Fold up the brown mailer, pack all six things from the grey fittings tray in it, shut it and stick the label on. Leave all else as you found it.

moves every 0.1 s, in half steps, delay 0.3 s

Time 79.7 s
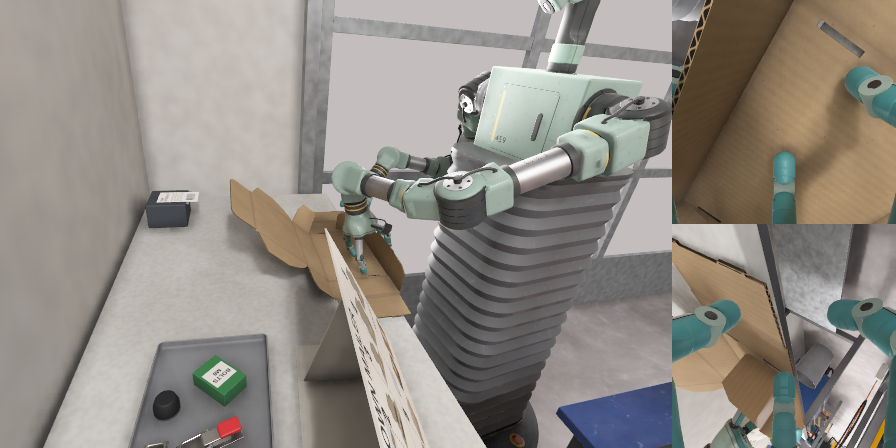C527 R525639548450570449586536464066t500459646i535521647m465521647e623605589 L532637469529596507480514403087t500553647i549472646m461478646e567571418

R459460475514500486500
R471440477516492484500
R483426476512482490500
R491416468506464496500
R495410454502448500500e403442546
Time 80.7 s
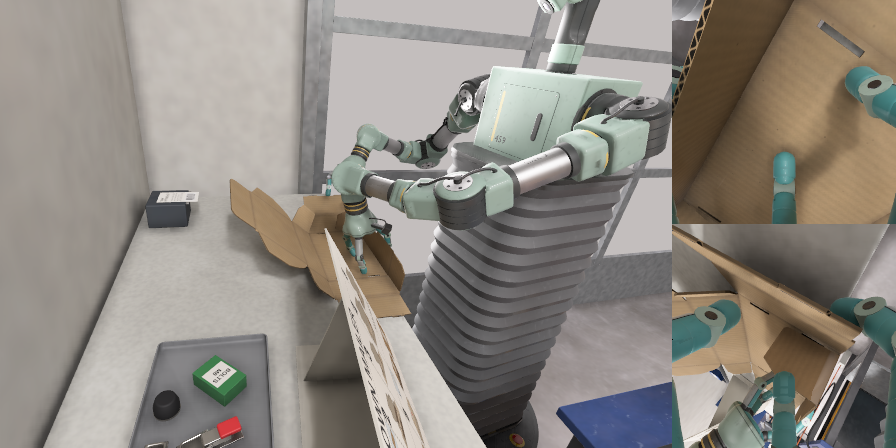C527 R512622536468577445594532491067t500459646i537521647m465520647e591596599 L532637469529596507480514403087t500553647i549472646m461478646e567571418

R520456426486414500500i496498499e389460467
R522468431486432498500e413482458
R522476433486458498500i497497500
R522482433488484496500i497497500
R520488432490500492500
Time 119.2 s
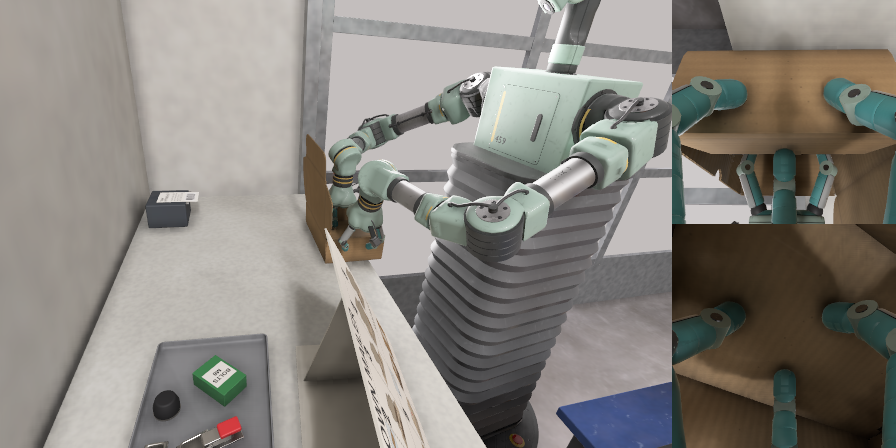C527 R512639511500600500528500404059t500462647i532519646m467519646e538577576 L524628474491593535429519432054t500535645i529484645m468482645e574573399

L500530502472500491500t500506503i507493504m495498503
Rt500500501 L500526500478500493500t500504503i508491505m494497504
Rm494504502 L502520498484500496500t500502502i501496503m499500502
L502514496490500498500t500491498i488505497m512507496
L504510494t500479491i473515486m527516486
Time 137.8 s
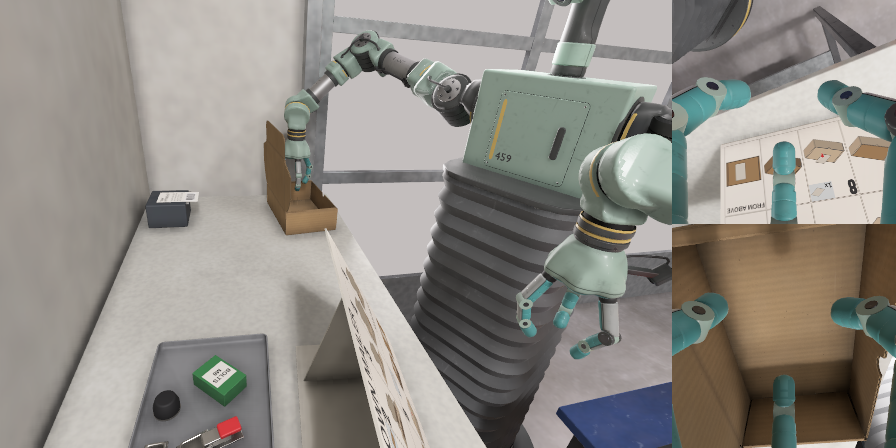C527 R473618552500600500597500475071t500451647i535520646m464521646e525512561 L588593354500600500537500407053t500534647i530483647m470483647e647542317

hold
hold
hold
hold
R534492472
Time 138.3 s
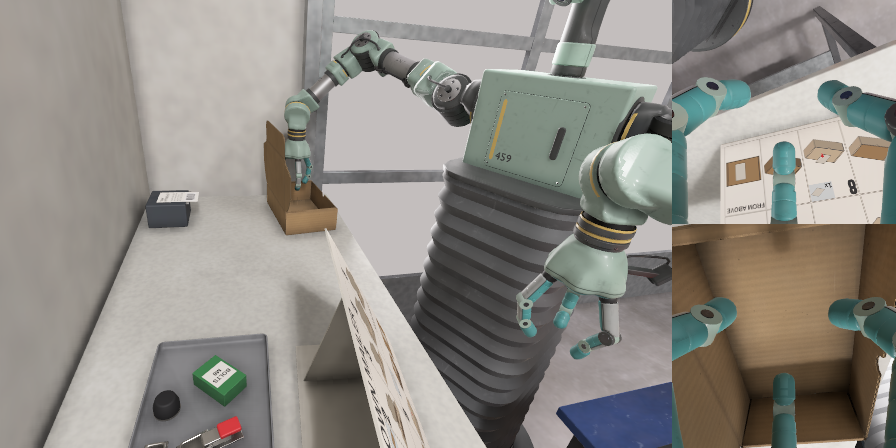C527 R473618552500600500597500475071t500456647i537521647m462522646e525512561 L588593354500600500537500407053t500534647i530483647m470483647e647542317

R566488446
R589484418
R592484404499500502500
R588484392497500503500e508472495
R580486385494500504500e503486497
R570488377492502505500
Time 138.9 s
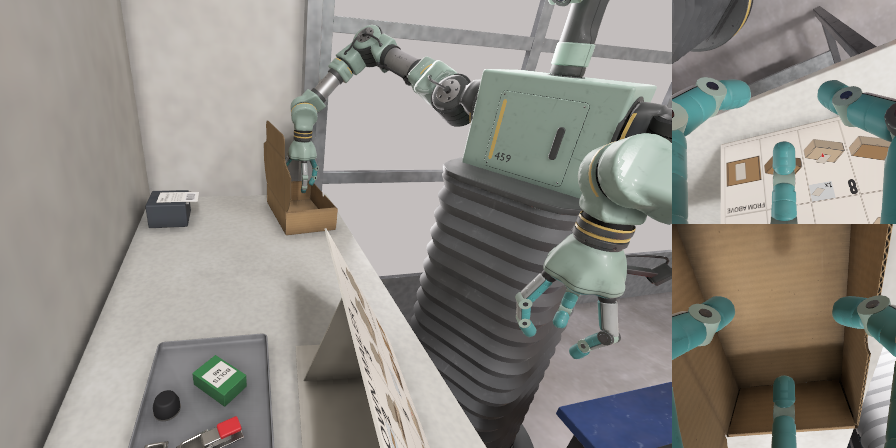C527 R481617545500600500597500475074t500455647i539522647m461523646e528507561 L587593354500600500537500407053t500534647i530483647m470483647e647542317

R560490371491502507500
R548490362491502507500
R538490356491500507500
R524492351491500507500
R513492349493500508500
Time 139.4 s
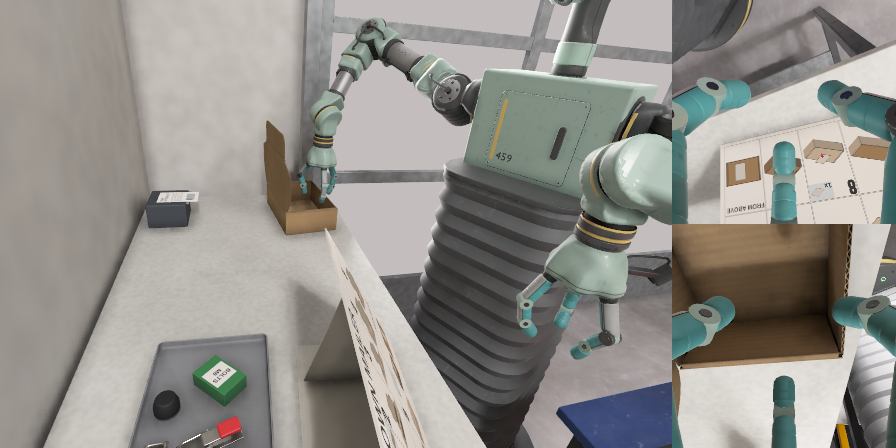C527 R496615521497600497597502475074t500455647i539522647m461523646e528504560 L588593354500600500537500407053t500534647i530483647m470483647e647542317

R500494348493502508500
R492494347493502508500
R483496346491502507500
R477496346490502509500
R468496347491502507500e435654383
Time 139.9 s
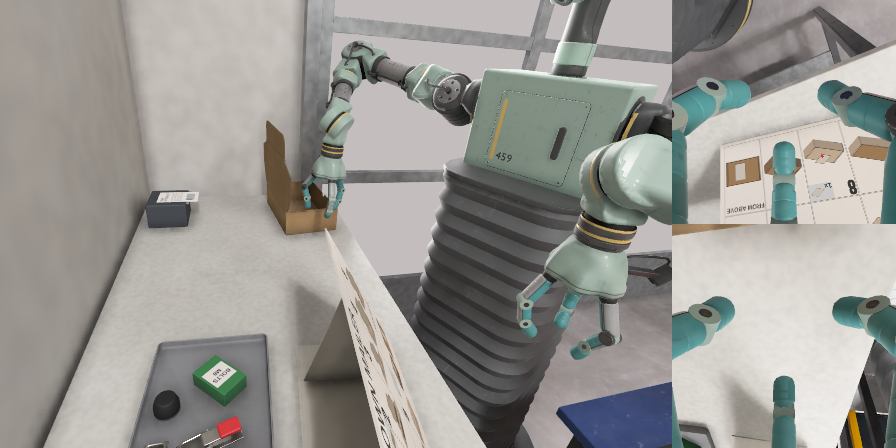C527 R499614491492599492597506475074t500455647i539522647m461523646e517522556 L588593354500600500537500407053t500534647i530483647m470483647e647542317

R464496347493502508500
R457496347493500508500
R454498350492500510500
R449498352492500510500
R448500356492500510500
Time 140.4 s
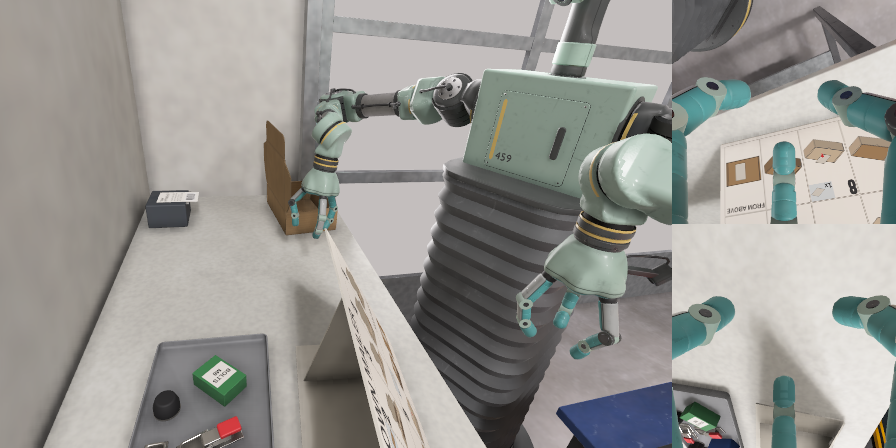C527 R493614460486598486596509473074t500455647i539522647m461523646e503554538 L588593354500600500537500407053t500534647i530483647m470483647e647542317

R444500361493500508500e469516368
R442502365493502508500e470494375
R438502370492502510500e474480383
R437502373492502510500e482482384
R437504378490500509500e489482389
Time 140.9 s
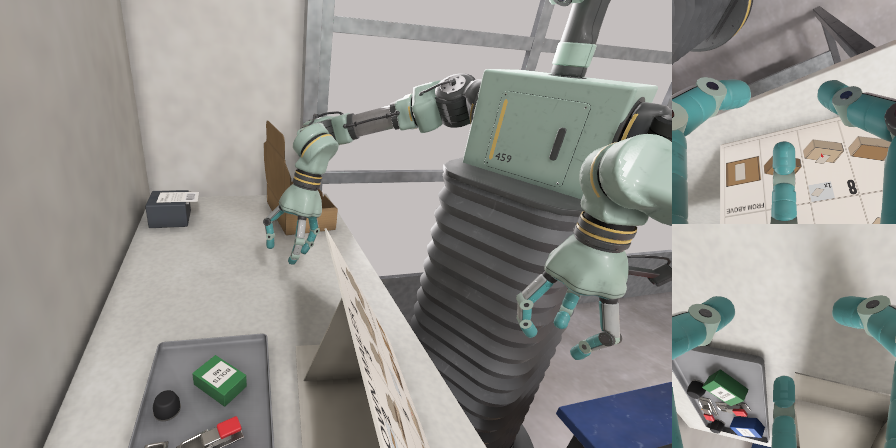C527 R482614430481596482595513472074t500455647i539522647m461523646e495566510 L588593354500600500537500407053t500534647i530483647m470483647e647542317

R440504383490500509500e495486389
R440506392490500509500e502490400
R442506399491502507500e505488401
R444508406491502507500e510490405
R445508413490502509500e516498408
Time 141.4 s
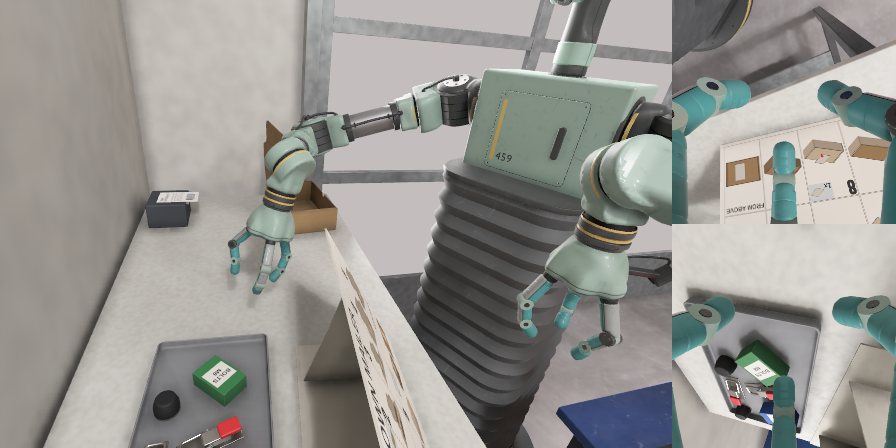C527 R468615403476594477594517471074t500455647i539522647m461523646e490562487 L588593354500600500537500407053t500534647i530483647m470483647e647542317

R450510423492500510500
R455512432492500510500
R462514443493500508500
R466516453491502507500e519502443
R475514465493502506500
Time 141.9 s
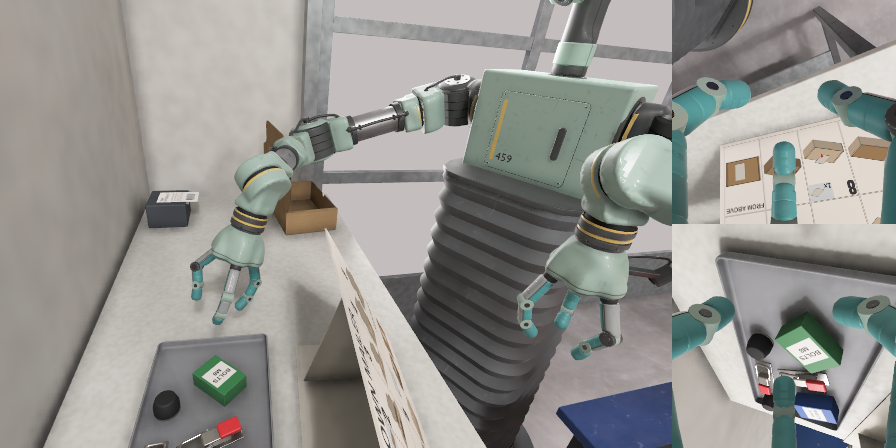C527 R456617384470591472593521469074t500455647i539522647m461523646e492561469 L588593354500600500537501407053t500534647i530483647m470483647e647542317

R479510475
R488504487497500503500
hold
hold
hold
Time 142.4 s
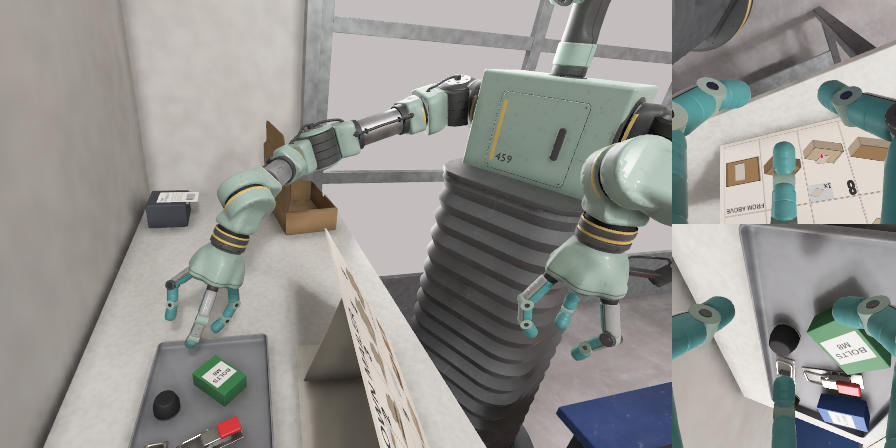C527 R449620373466589469592523468074t500455647i539522647m461523646e495561458 L588593354500600500537501407053t500534647i530483647m470483647e647542317

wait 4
R500498504
hold
hold
R502514507
R500532511
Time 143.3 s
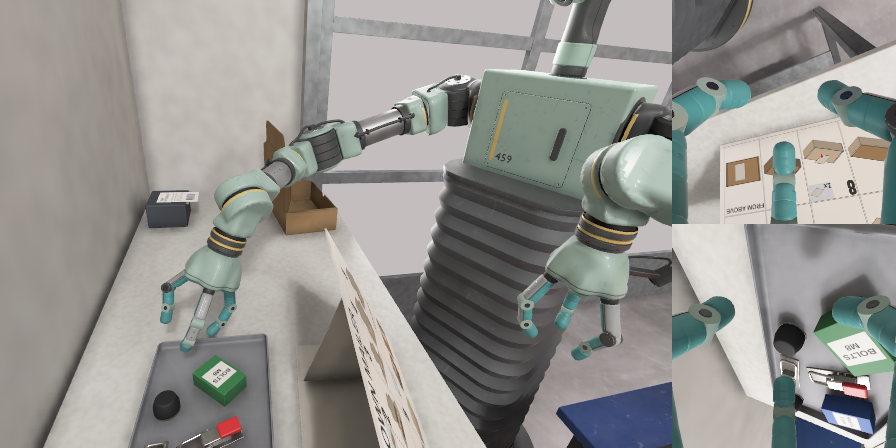C527 R448621373466588468592524468074t500455647i539522647m461523646e496561457 L588593354500600500537501407053t500534647i530483647m470483647e647542317

R499548515
R499552515
R499548515
R500538511
R501524509
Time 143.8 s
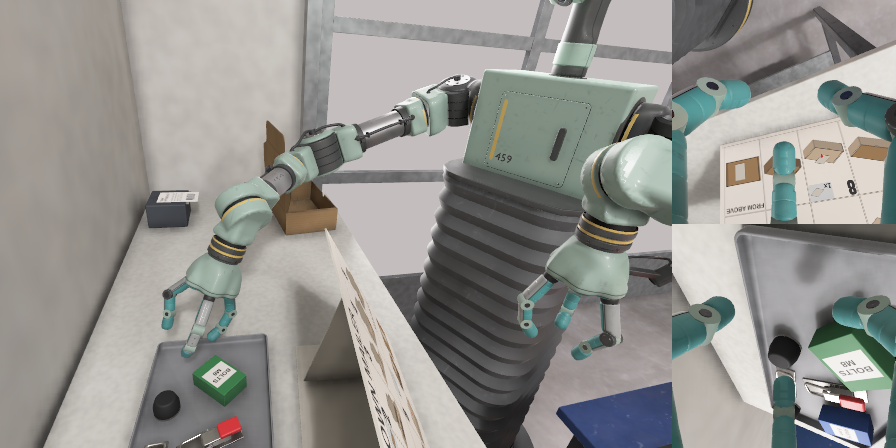C527 R447626374466588468592524468074t500455647i539522647m461523646e496564457 L588593354500600500537501407053t500534647i530483647m470483647e647542317

hold
hold
hold
hold
R502496505
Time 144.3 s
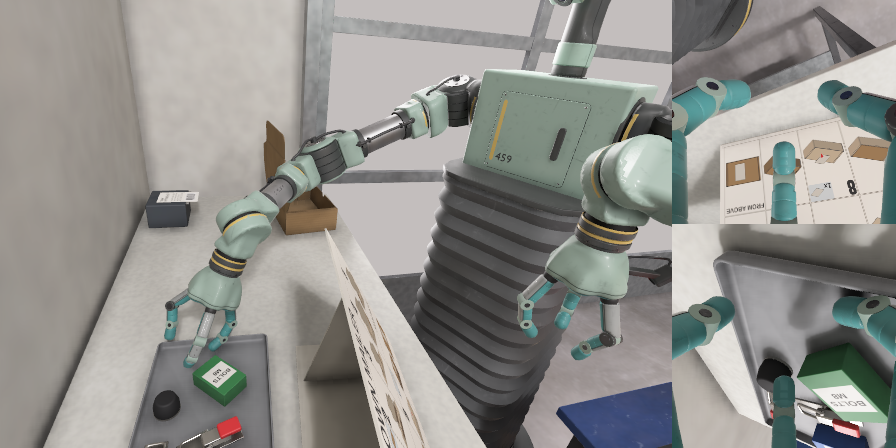C527 R447633375466588468592524468074t500455647i539522647m461523646e498568457 L588593354500600500537501407053t500534647i530483647m470483647e647542317

R503496510501500498500
R501496515
R500498517
R499498519
R499498519
R499498521
R497498520i504499500
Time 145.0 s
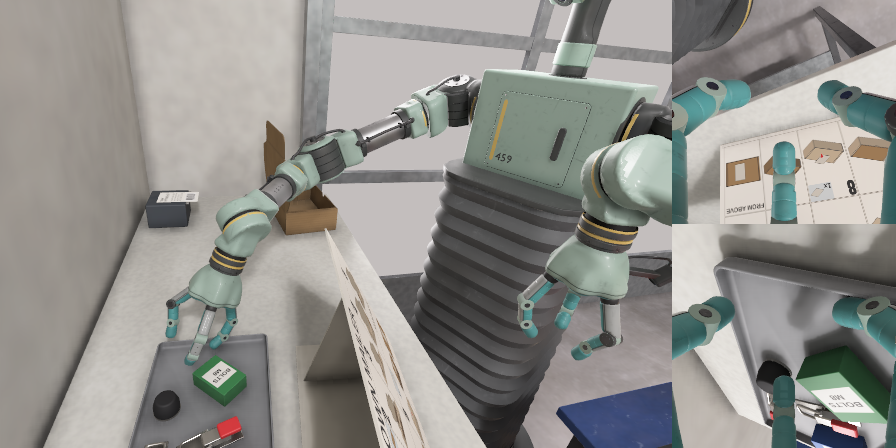C527 R447633377466589468592523468074t500455647i538523647m461523646e498568459 L588593354500600500537501407053t500534647i530483647m470483647e647542317

R496500522i506499500
R497500520i508499500
Ri510499501
Ri511499501
Ri512499501
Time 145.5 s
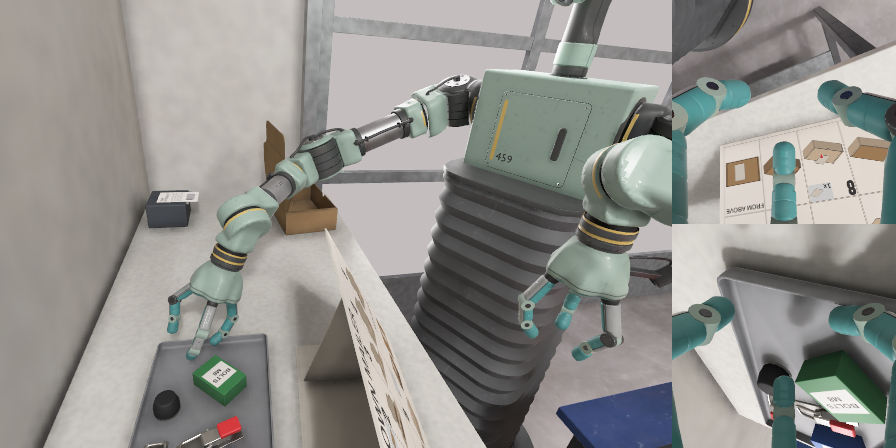C527 R447632379467589468592523467071t500455647i532524646m461523646e496568462 L588593354500600501537501407053t500534647i530483647m470483647e647542317

Ri514499501
Ri515499501
Ri516499501
Ri516499501
Ri516499500
R498504510i516499500
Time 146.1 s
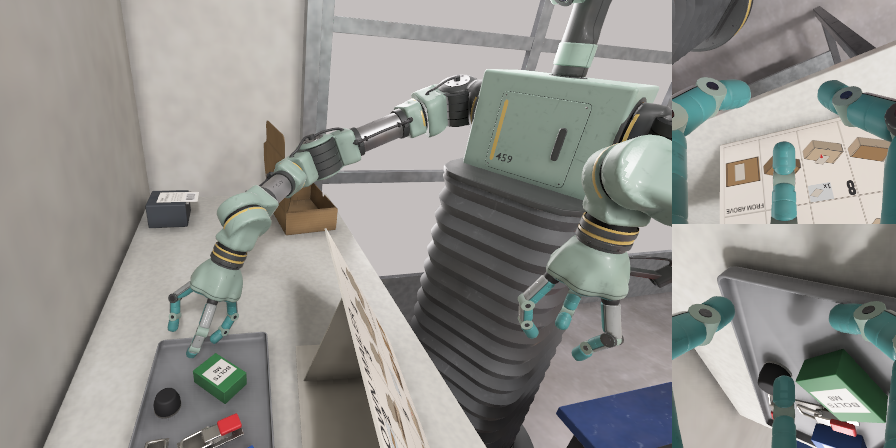C527 R447632380467589468592523467072t500455647i534523646m461523646e496568463 L588593354500600501537501407053t500534647i530483647m470483647e647542317

hold
Ri515500500
hold
hold
Ri514501500
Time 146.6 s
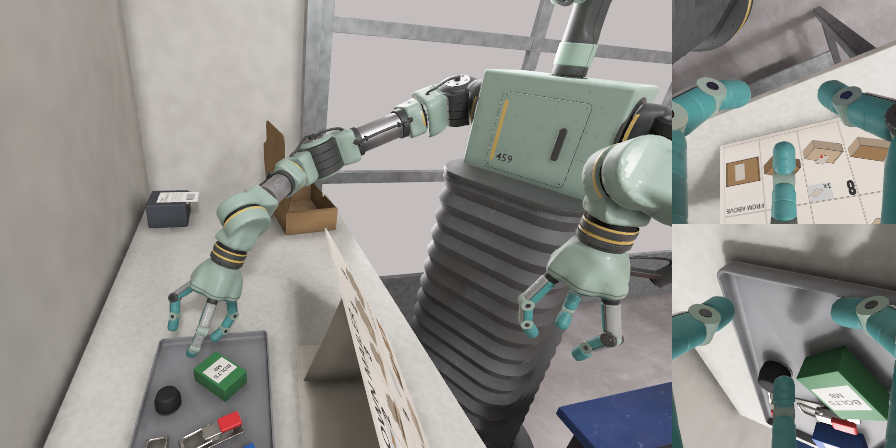C527 R447632380467589468592522467073t500455647i538521646m461523646e496568463 L588593354500600501537501407053t500534647i530483647m470483647e647542317

hold
R498508512499502502500i514502500
R496508516499504502500i515502500
R493508525499510502500
R490508537502516501500t500498500i517503500m498501500
R483506556502528501500i517503500
R476506574503540499500t500496500i520505500m497502500e489490530
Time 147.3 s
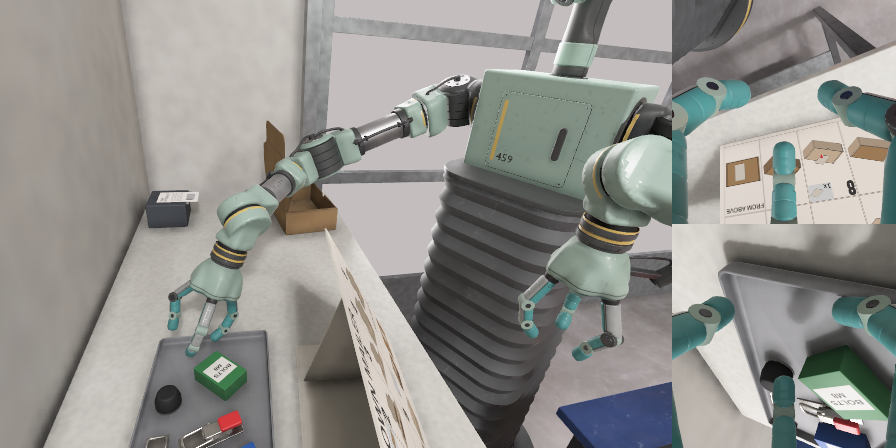C527 R446632380466588468591523466074t500455647i539522646m461523646e496568463 L588593354499600501537501407053t500534647i530483647m470483647e647542317

R468506595503554499500i520505499e482480536
R464506606503554499500t500495500i522506499m496502500e479474543
R464506611503540499500i520504498e479480554
R466500607503522499500t500495500i516502498m495503500
R467500605503510497500i513501498
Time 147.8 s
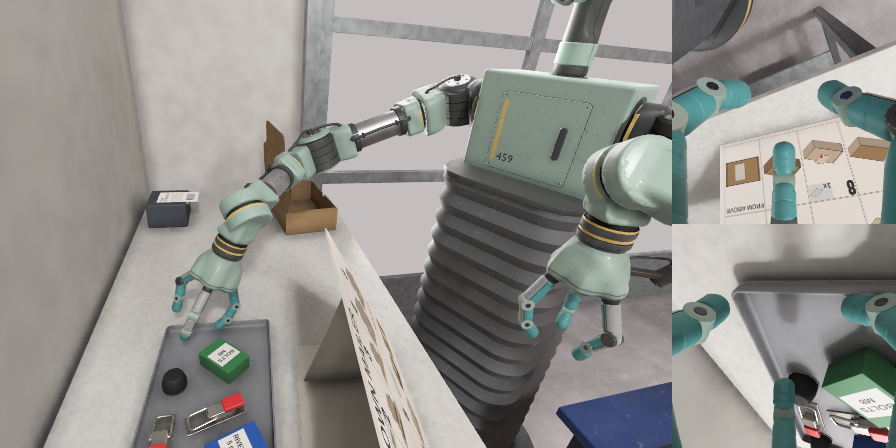C527 R442632392461589478580522444085t500451647i546527647m458524646e494566468 L588593354499600501537501407053t500534647i530483647m470483647e647542317

R469502604503506497500t500495500i513500498m495503500
R468502601501504496500t500496500i510499499
R470502596501502496500t500496500i509498499m496502500
R474500584503502497500i507497500
R479500567i505496500
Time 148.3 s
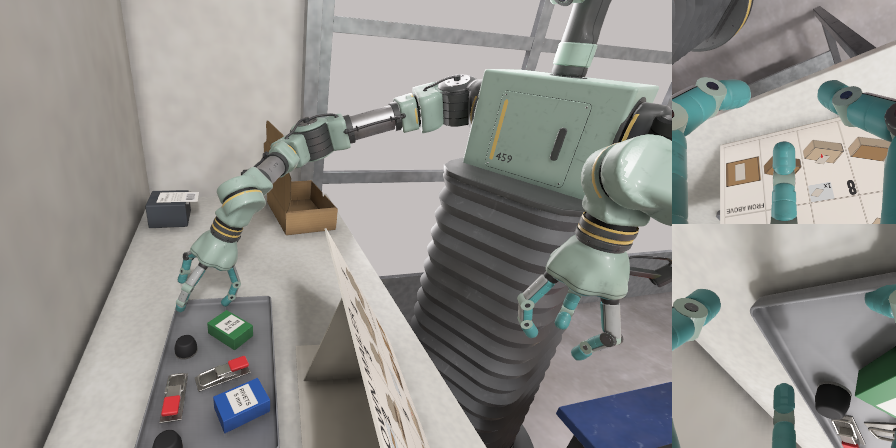C527 R436632412460590486571521433102t500444647i557533645m452528647e490562481 L588593354500600501537501407053t500534647i530483647m470483647e647542317

R488500543i503495500
Ri500494500
Ri499493500
Ri498493501
Ri497493501
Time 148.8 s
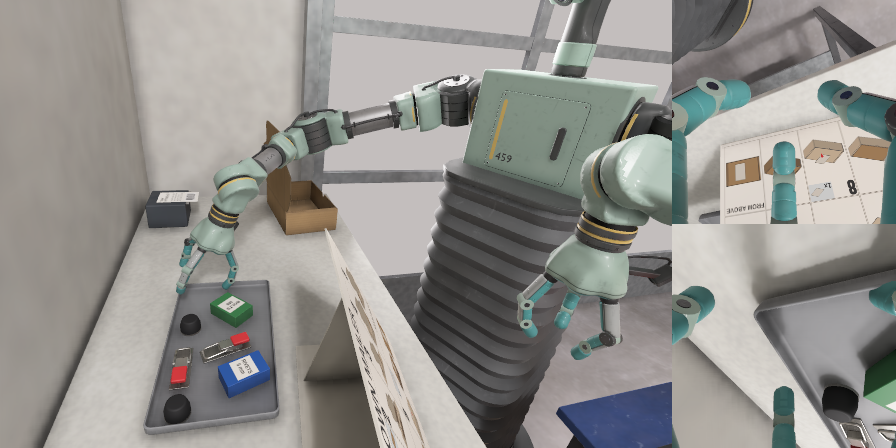C527 R432632425462591487570520432107t500442647i559533646m449529647e490561492 L588593354500600500537501407053t500534647i530483647m470483647e647542317

R500498506t500498500i497494501m499501500
R494498515i497494501
R489498528t500496500i499495501m497502500
R485498546503498499500i499495501
R483496562t500497500i501497500m497502500
R488496572503496497500t500497500i504498500m496502500
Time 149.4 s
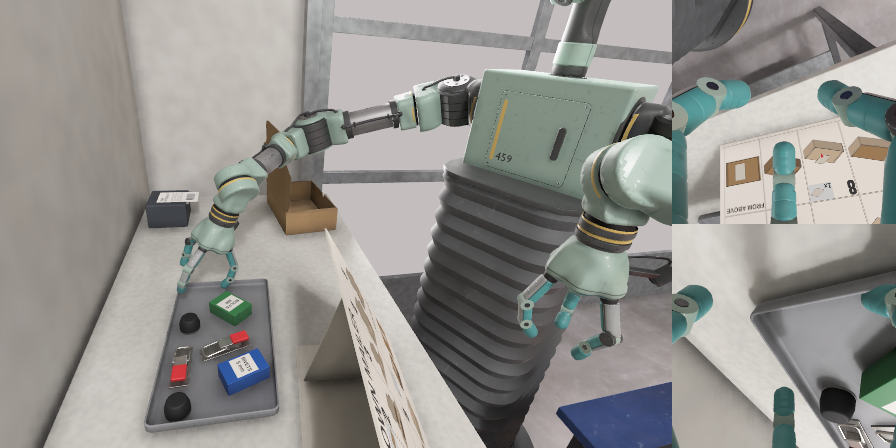C527 R432632426462592487570520432106t500440647i555531646m449530647e490561493 L588593354500600500537501407053t500534647i530483647m470483647e647542317

R499496577501492496500t500498500m498501500
R521496570502486494500t500495500i509501500m496502500
R545496562502480494500t500499500i507500500m499501500
R564496550505476493500t500494500i512503499m495503500
R578498542505474493500t500499500i509501499m499501500
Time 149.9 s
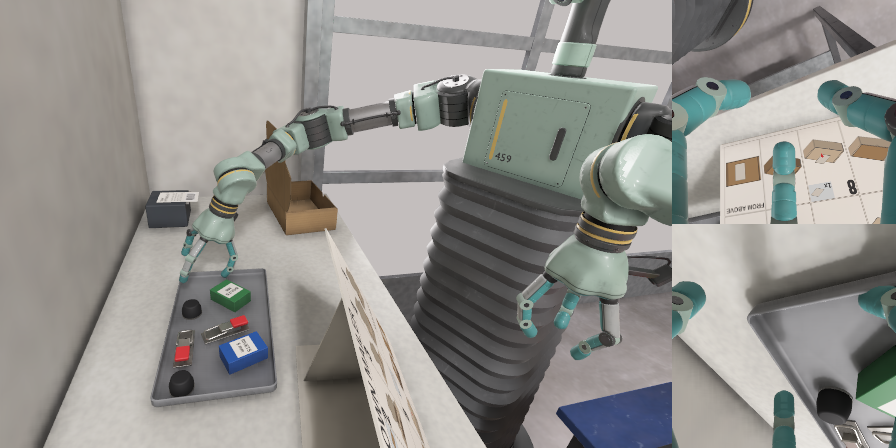C527 R430633438464592487572519433111t500436647i554531647m444532647e490560501 L588593354500600500537501407053t500534647i530483647m470483647e647542317

R585498536505474493500t500493500i514504498m494503500
R587500531505472493500t500499500i510502498m498501500
R594500523504468495500t500494500i513504497m495503500
R601500517504460495500t500498500m498501500
R608500509503450497500t500497499i511503496m497502499
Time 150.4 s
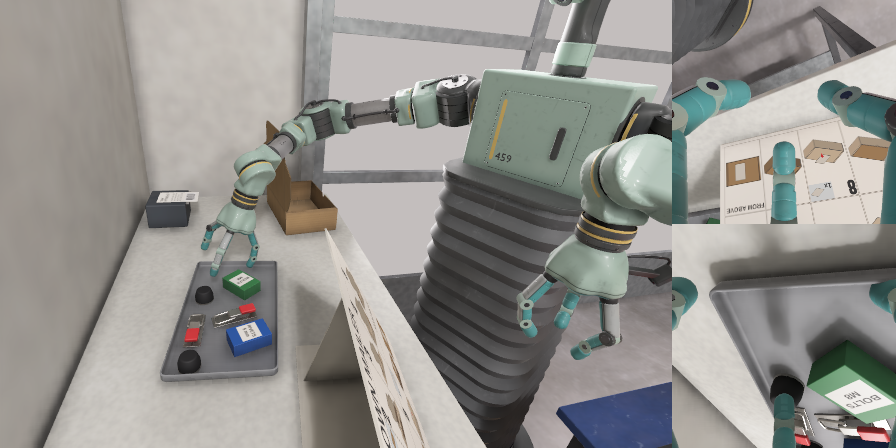C527 R443632447470594484582517446126t500429647i562535648m439535647e493557515 L588593354500600500537501407053t500534647i530483647m470483647e647542317

R614500503501442496500t500498500m498501500
R621498497501438496500i508502497
R627498493501438496500
R628498489503438499500i505504498e503492510
R630498485503436499500
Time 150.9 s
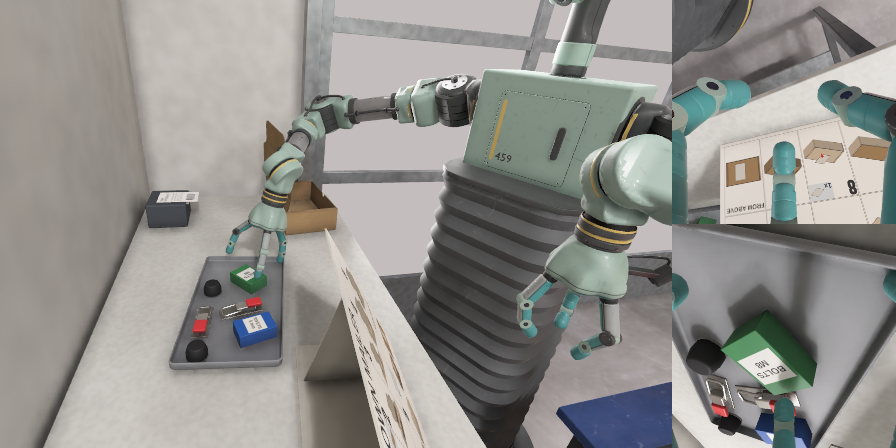C527 R463633448478595478595516474136t500425647i569536646m435538647e496555525 L588593354500600500537501407053t500534647i530483647m470483647e647542317

R635498483500430500500i503505498
R639496482498424499500i502505499
R644496482494418498500i500505499
R646494482494414498500i499505499
R643494484494412498500i497504500
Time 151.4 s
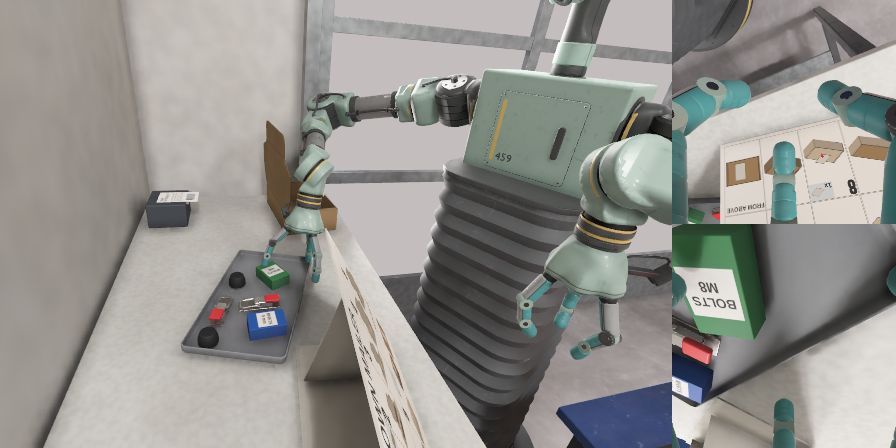C527 R489633445490595472597516520139t500424647i571537646m435538647e497553528 L588593354500600500537500407053t500534647i530483647m470483647e647542317

R641492485494412498500i496504500
R627492486494420498500i496504500e485512460
R609494488495430496500i495503501
R585494491495444496500i494502501
R564496494497458497500
